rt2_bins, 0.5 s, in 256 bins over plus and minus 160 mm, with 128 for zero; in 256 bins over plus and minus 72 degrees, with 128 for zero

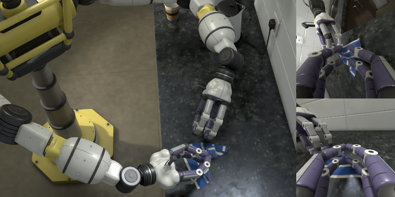R 968 280 948, 21 91 -34, 95 -27 -13, 0, tips 30 -8 235, 29 10 235, -29 11 236, -29 -12 236. L 874 368 953, 38 -78 -50, -54 25 -81, 22, tips 29 24 235, 29 -24 235, -29 -24 234, -29 24 234. Camera 1476 -252 2420, -50 30 -81, 60 80 -7

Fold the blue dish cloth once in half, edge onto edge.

0 128 128 128 128 128 128 255 128 128 128 128 128 128 128 128 128 128 128 128 139 132 133 116 156 140 227 128 128 128 128 128 128 128 128 128 128 128 128
